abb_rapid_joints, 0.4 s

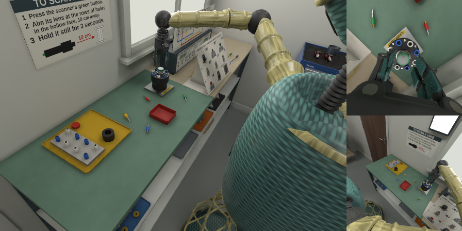R joints 118 62 61 98 102 85 -87, 742 -435 191, 0 0 -100, 86 50 0, 49. Torso joints 618. Camera 214 503 743, 30 -69 -66, -87 -48 10
MoveAbsJ [118.2,61.6,61.0,98.5,102.2,84.7,-87.3], vmax, fine, tool0;
g_MoveTo 49.1;
Set_torso [618.5];

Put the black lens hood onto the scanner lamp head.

MoveAbsJ [118.0,57.0,63.4,101.3,104.4,84.9,-84.2], vmax, fine, tool0;
g_MoveTo 74.1;
